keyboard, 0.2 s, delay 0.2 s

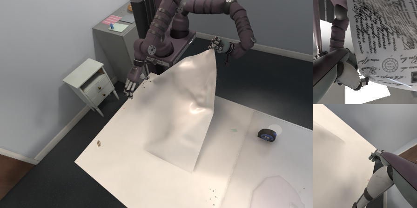R -194 698 616, -2 100 -2, -54 -3 -84, 114, tips 15 -48 121, 21 133 123, 4 134 123, -12 134 119, -31 134 100. L 230 519 695, -42 -55 -72, 83 9 -56, 0, tips 8 -35 139, 16 -45 142, 7 -38 65, -9 -36 58, -23 -35 52. Camera 1754, -11 81 57, 99 13 0

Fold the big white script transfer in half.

R> a1 f33 w9 e1
